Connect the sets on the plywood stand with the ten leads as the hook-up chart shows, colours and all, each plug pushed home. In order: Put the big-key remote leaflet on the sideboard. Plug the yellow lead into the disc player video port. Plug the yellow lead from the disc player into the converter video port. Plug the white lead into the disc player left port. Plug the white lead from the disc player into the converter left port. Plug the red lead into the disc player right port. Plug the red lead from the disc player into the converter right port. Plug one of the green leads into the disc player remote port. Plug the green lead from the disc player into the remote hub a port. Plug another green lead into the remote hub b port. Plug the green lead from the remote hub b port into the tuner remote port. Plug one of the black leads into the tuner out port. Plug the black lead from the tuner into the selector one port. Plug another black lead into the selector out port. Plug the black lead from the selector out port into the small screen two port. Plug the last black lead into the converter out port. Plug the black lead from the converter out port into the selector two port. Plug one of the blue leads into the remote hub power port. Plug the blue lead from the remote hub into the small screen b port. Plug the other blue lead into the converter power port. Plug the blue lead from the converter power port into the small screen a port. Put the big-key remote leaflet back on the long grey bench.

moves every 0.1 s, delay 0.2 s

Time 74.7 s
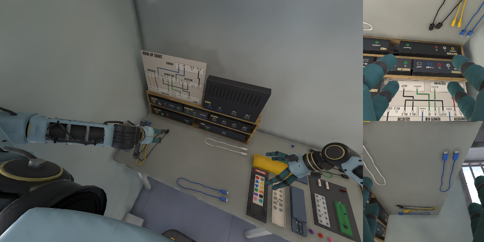C549 R592650310454587519463501407112t519434631i519566631m481566631r481434631e616575230 L466631347518577562404498529072t519545634i519457634m481456634r481544634e390558293 E526549

hold
hold
Li500499500
B505500499
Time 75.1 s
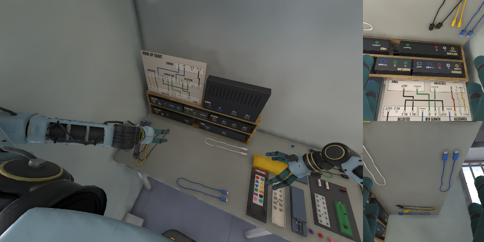C549 R592650310454587519463501407112t519434631i519566631m481566631r481434631e616575230 L466631347518577562404498529112t519566631i519435631m481435631r481566631e390558293 E526549

B515500498
B526500497
B535500496
B542500496
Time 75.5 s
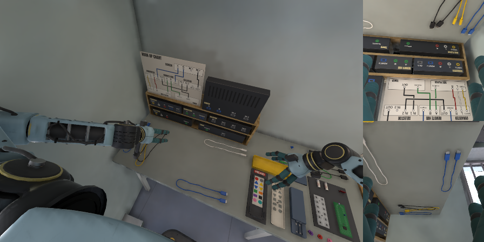C548 R593650312454587520463502407112t519434631i519566631m481566631r481434631e617576233 L466631348518576562404499529112t519566631i519434631m481435631r481566631e392559296 E526549

B546500495
B548500494
B548500494
B544500495
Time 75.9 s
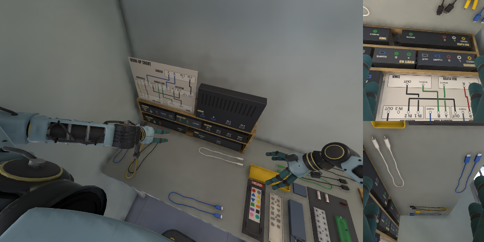C549 R592651311454587519463501407112t519434631i519566631m481566631r481434631e614575228 L466631347518577562404498529112t519566631i519434631m481435631r481566631e389558290 E526549

B537500496
B529500497
B520500498
hold
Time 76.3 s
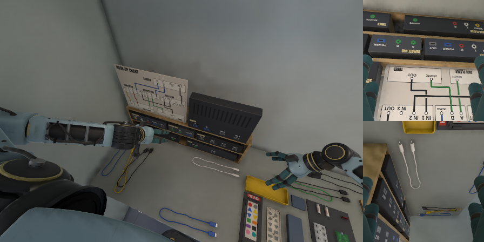C549 R592651310454587519463501407112t519434631i519566631m481566631r481434631e615575228 L465631346518577562404498529112t519566631i519434631m481435631r481566631e389558291 E526549

hold
hold
hold
hold
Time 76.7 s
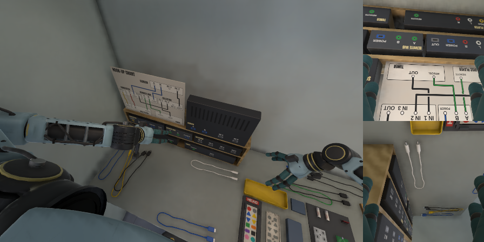C549 R592650310454587519463501407112t519434631i519566631m481566631r481434631e616575230 L466631346518576562404499529112t519566631i519434631m481435631r481566631e390558293 E526549

hold
hold
hold
hold
